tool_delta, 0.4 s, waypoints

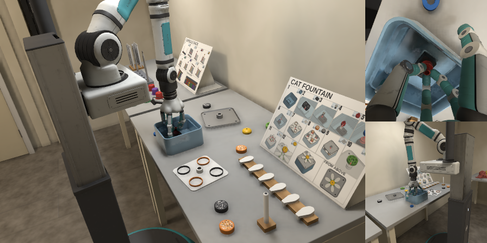R -119 622 1178, 0 100 0, 99 0 10, 11, tips 0 -12 146, 89 -29 145, 9 12 147, -7 11 147, -89 -29 145. Base. Camera 686, -6 45 89, 99 14 0

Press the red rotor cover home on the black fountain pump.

R500500504500500500489t500511493i500500500m492491493r506490493l500500500 B500500500
